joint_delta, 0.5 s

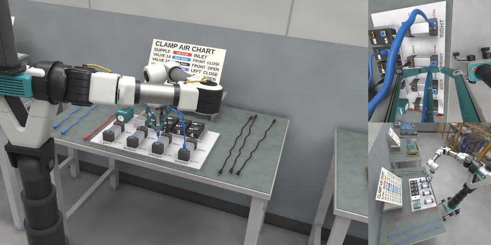R joints 67 78 -76 115 -106 76 80, 447 -343 978, 19 -2 -98, -72 67 -15, 3, tips 0 -9 199, 5 3 199, -7 5 199. Torso joints 459. Base. Camera -934 -678 1803, 86 14 -48, 18 -98 5

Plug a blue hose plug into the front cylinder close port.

R489497494491504490495497t500506498i493496497m509494497 B500500500
